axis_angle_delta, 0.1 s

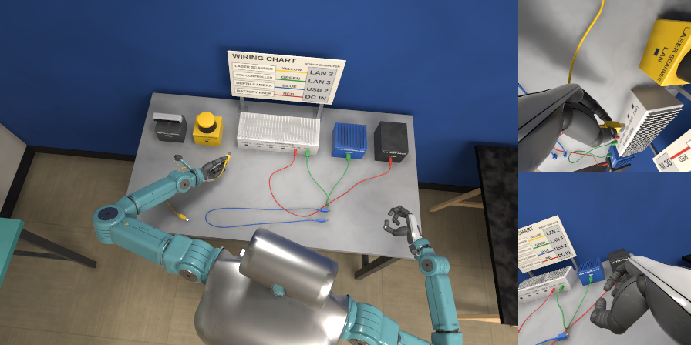R 448 -276 181, 15 85 -50, 99 -15 4, 8, tips 18 30 106, 18 64 108, 7 43 74. L 480 350 120, 87 -50 5, 2 13 99, 2, tips 15 -34 124, 17 -57 126, 7 -45 63. Base. Camera -60 16 1434, 38 13 -92, 35 -94 1

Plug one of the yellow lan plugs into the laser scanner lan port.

right position: 0.0 0.0 0.0; gripper: 0.9; thumb: 0.0 0.0 0.0; index: 0.0 0.0 0.0; middle: 0.0 0.0 0.0
left position: 0.7 1.3 1.3; rotation: 0.60 -0.80 0.02 3.3; gripper: 0.0; thumb: 0.1 -1.3 -0.4; index: 0.2 1.6 -0.6; middle: 0.0 0.0 0.0
base: 0.0 0.0 0.0
